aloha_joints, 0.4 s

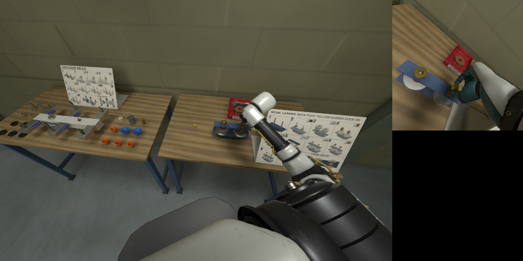R joints 3 48 110 24 -79 43, 451 -472 161, 0 0 -100, 87 -50 0, 5, tips 15 33 124, 16 60 126, 7 45 62, -10 42 56, -22 42 51. Torso joints 443. Base. Head -22 50. Camera 62 -35 692, 60 -24 -77, -37 -93 0
[0.058, 0.836, 1.911, 0.427, -1.377, 0.756, 0.05, 0.015, 0.033, 0.124, 0.016, 0.060, 0.126, 0.007, 0.045, 0.062, -0.010, 0.042, 0.056, -0.022, 0.042, 0.051, 0.443, 0.000, 0.000, 0.000, -0.384, 0.872]

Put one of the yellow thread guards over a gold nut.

[0.016, 0.892, 1.916, 0.462, -1.335, 0.792, 0.00, 0.015, 0.041, 0.122, 0.017, 0.052, 0.123, 0.007, 0.045, 0.062, -0.010, 0.042, 0.056, -0.022, 0.042, 0.051, 0.443, 0.000, 0.000, 0.000, -0.384, 0.872]
